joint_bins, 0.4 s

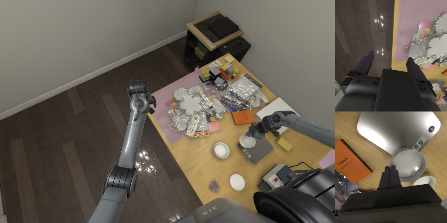R joints -28 71 -17 75 -44 -4 18, 171 -615 105, -4 5 -100, -80 60 6, 5. L joints 32 -15 -30 68 17 -103 16, 544 -34 307, 0 0 -100, 0 -100 0, 94. Torso joints 715. Base. Camera 213 -23 994, 35 -16 -92, -40 -91 0

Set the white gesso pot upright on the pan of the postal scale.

127 125 123 80 134 163 108 0 128 128 128 128 128 128 128 255 128 128 128 128
